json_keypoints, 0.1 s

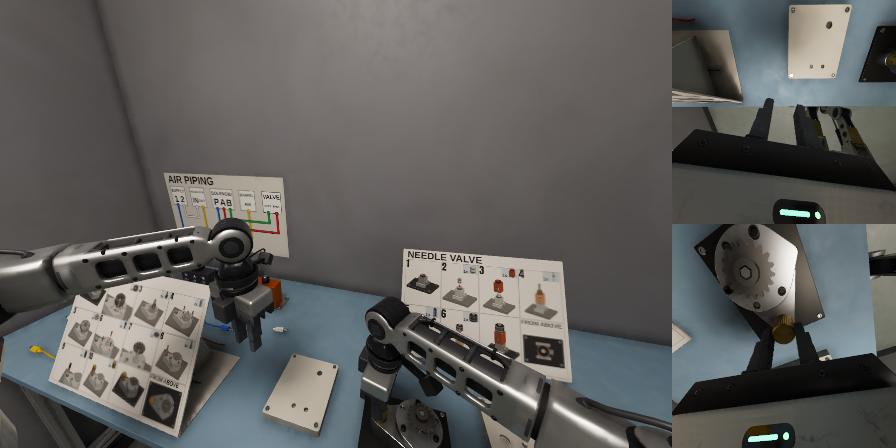R 431 121 78, 0 0 -100, -100 -1 0, 29. L 329 359 213, 0 0 -100, 0 -100 0, 30. Base. Camera 121 46 565, 82 47 -33, 49 -87 0
{"right": {"points": [431.1, 120.7, 197.9, 455.7, 120.9, 77.9, 406.5, 120.6, 77.9]}, "left": {"points": [329.0, 359.1, 332.7, 329.1, 334.6, 212.6, 329.0, 384.1, 212.7]}, "base": [0.0, 0.0, 0.000]}

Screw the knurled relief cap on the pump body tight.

{"right": {"points": [431.3, 119.7, 197.8, 462.9, 119.4, 77.8, 399.7, 120.1, 77.8]}, "left": {"points": [329.0, 359.0, 332.8, 329.1, 334.5, 212.8, 329.0, 384.0, 212.9]}}
